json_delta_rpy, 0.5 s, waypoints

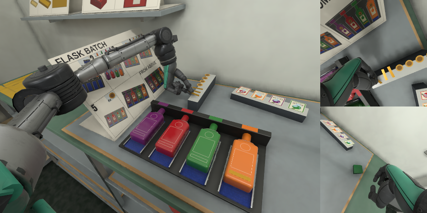R 520 -319 143, 0 0 -100, 100 -2 0, 3, tips 18 34 106, 18 60 108, 6 44 74, -10 40 66, -21 39 59. L 627 233 76, 12 -80 -59, 9 -58 81, 0, tips 15 -41 124, 17 -52 126, 6 -44 67, -10 -40 59, -21 -40 54. Base. Head 32 29. Camera 157 47 391, 65 46 -61, 51 -85 -9

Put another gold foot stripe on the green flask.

{"right": {"position": {"x": -0.1, "y": -0.1, "z": -0.2}, "thumb": {"thumb_x": 0.0, "thumb_y": 0.0, "thumb_z": 0.1}, "index": {"index_x": -0.1, "index_y": -0.3, "index_z": 0.2}, "middle": {"middle_x": -0.4, "middle_y": 0.0, "middle_z": -0.4}, "ring": {"ring_x": 0.0, "ring_y": 0.0, "ring_z": -0.3}, "little": {"little_x": -0.6, "little_y": 0.0, "little_z": -0.7}}, "left": {"position": {"x": -1.6, "y": -5.9, "z": 25.7}, "thumb": {"thumb_x": 0.9, "thumb_y": -6.9, "thumb_z": -2.1}, "index": {"index_x": 1.1, "index_y": 7.2, "index_z": -2.5}, "middle": {"middle_x": 0.0, "middle_y": -0.5, "middle_z": -2.2}, "ring": {"ring_x": -0.1, "ring_y": -0.9, "ring_z": -1.1}, "little": {"little_x": -0.5, "little_y": -0.9, "little_z": -1.5}}}
